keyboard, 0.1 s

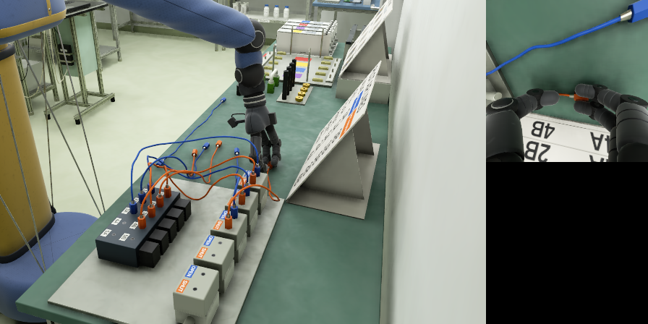R 80 611 1046, 21 95 -25, 36 16 92, 24, tips 0 -24 159, 15 22 160, -15 23 160. Camera 622, 1 49 87, 100 -2 0

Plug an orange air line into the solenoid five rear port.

> a1 r4 w1
